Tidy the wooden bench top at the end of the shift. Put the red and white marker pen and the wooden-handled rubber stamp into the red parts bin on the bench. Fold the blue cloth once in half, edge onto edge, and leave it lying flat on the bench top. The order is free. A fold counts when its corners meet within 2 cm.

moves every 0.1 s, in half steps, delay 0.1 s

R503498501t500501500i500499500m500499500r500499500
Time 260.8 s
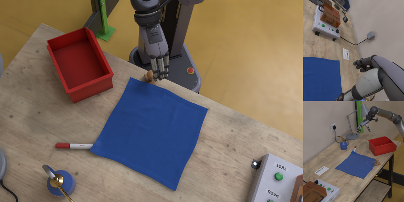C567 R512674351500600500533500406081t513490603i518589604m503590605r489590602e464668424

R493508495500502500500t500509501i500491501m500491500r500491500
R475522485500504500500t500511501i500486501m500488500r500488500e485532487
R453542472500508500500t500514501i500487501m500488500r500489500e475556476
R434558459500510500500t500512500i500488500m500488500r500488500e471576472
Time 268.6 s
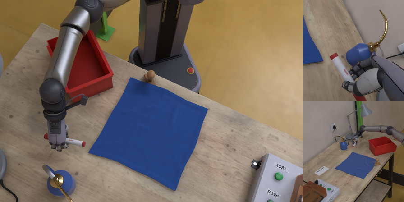C567 R442745315500600500500500400012t514525604i518550605m503548605r489546602e461698410

R503468501500504500500
R504434503502506499500
R503400507503508501500e506472499
R505386520504510500500e501468506
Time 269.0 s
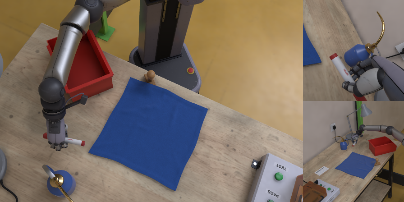C567 R442741315500600500498500400012t513525604i518550605m503548605r489546602e461696410

R508404554506512499500e468488544
R514436589506512499500
R519468617504512500500
R522488629504512500500
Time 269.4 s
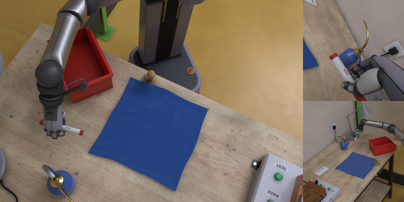C567 R444725322501600504492504400012t513525604i518550605m503548605r489546602e457694416

R524494633504512500500e458624584
R523498635504512500500e475610577
R520498639504512500500e485592574
R517498641506512499500
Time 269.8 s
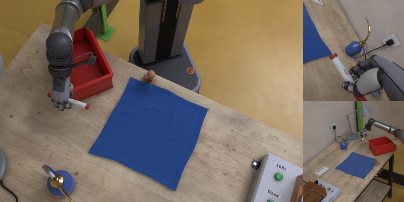C567 R447724343501600505485505401012t513525604i518550605m503548605r489546602e448713431

R518498642506512499500e498570574
R520502639506512499500e500556578
R519512633506510499500t498512497r500499500e500544593
R519528622509510500500e501528604
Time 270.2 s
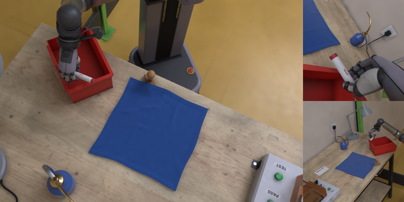C567 R450724367502600507478507403012t513525604i518550605m503548605r489546602e447726444

R514556589e506520604
R510582553i499494499r500497499e512522590
R506602522
R503610507
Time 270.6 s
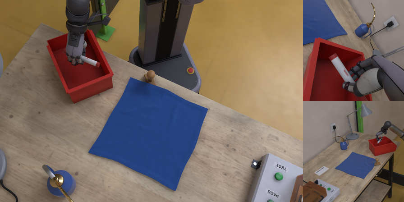C567 R452732384502600510474510404012t513525605i518550605m503549605r489547603e448731460

R504602503
R504586503
R503564501
R504548500e513518518
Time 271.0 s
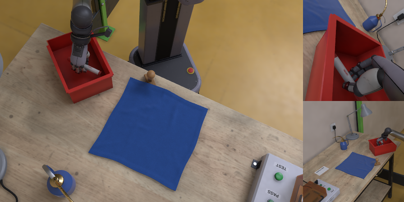C567 R452749385502599510474511404012t513525605i517550606m503549605r489546603e452735470

R504538498
R504534498
R502524499
hold
